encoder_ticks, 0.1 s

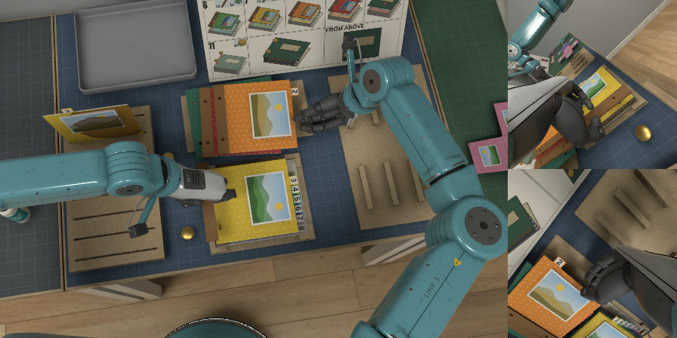R joints 81 55 -70 75 100 -81 108, 576 -297 42, 3 87 -49, -2 -49 -87, 15, tips 15 32 124, 22 62 126, 4 62 125. L joints 107 14 -102 100 96 -42 -5, 429 -90 69, -1 1 -100, -1 100 1, 9, tips 17 -30 107, 18 -62 109, 6 -45 64. Torso joints 208. Base. Camera 199 -143 979, 29 -4 -95, -14 -99 0
2971,2677,1253,2900,3191,1125,3272,15,15,32,124,22,62,126,4,62,125,3268,2202,886,3191,3140,1573,1990,9,17,-30,107,18,-62,109,6,-45,64,208,0,0,2048

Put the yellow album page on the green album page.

2976,2640,1258,2843,3190,1127,3253,15,15,32,124,21,61,125,4,62,125,3255,2176,882,3165,3127,1580,1994,0,17,-32,105,19,-56,106,6,-45,64,208,0,0,2048
